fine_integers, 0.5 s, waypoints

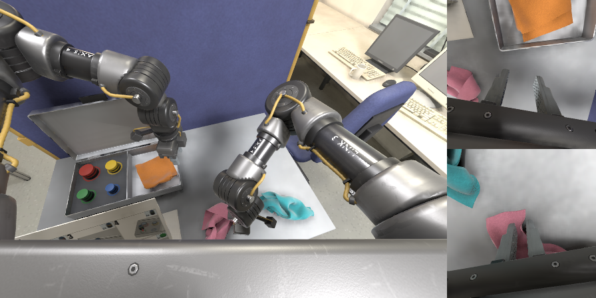R 250 -60 14, 5 -1 -100, -99 9 -6, 16. L 427 159 171, 0 1 -100, 100 -5 0, 40. Base. Head 0 56. Camera 121 0 670, 56 0 -83, 0 -100 0
25013,-5960,1389,-20954,22933,-680,1577,42738,15865,17108,-22759,-21623,-126,4028,0,0,0,-19,9806

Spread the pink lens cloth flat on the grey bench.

25331,-6699,1541,-20966,22941,-704,777,42767,15863,17107,-22759,-21622,-125,4028,1,0,-1,-21,9806
